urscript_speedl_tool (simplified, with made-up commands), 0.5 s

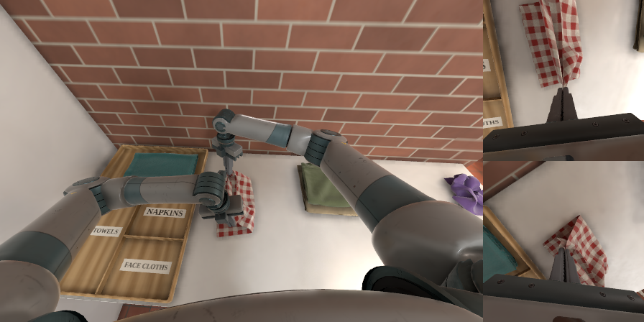R -57 647 466, 1 99 -12, 76 -9 -65, 2. L -36 644 229, 17 99 1, 98 -17 6, 2. Base. Head -7 51. Camera 1577, 0 78 63, 100 0 0

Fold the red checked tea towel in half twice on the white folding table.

right: speedl(in_tool([-0.038, -0.048, 0.055, -0.02, 0.00, 0.69]), a=5)
right: rq_move(255)
left: speedl(in_tool([0.001, -0.064, 0.045, -0.02, 0.01, -0.03]), a=5)
left: rq_move(255)
set_base([0.000, 0.000, 0.000])
set_head([0.00, 0.00])
